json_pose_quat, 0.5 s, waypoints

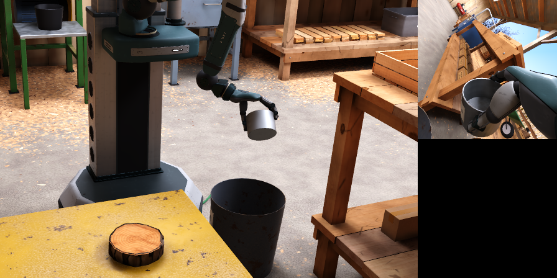R 333 356 102, 45 28 -85, 33 83 45, 96, tips 15 -8 124, 21 106 123, 4 100 126. Camera 2002 -635 875, -83 39 -40, 41 91 6
{"arm": {"position": [0.333, 0.356, 0.102], "rotation": [0.196, 0.220, 0.936, 0.195], "gripper": 0.096, "thumb": [0.015, -0.008, 0.124], "index": [0.021, 0.106, 0.123], "middle": [0.004, 0.100, 0.126]}}

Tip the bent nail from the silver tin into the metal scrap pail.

{"arm": {"position": [0.333, 0.358, 0.074], "rotation": [0.330, 0.099, 0.922, 0.176], "gripper": 0.081, "thumb": [0.015, 0.013, 0.127], "index": [0.020, 0.091, 0.127], "middle": [0.005, 0.089, 0.126]}}
